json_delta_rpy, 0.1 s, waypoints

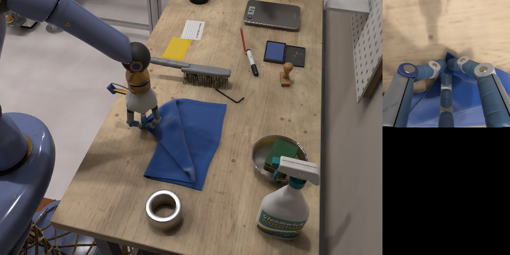R 248 -362 914, 0 0 -100, 81 -59 0, 3, tips 0 -8 144, 9 5 144, -9 5 144. Camera -402 -661 1723, 63 15 -76, 24 -97 1

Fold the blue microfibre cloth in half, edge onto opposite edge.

{"arm": {"position": {"x": 3.2, "y": -10.0, "z": 27.2}, "rotation": {"roll": 0.0, "pitch": 0.1, "yaw": 0.0}, "grip": 0.22, "thumb": {"thumb_x": 0.0, "thumb_y": 26.6, "thumb_z": -19.4}, "index": {"index_x": -32.2, "index_y": -18.5, "index_z": -30.3}, "middle": {"middle_x": 32.0, "middle_y": -18.7, "middle_z": -29.3}}}
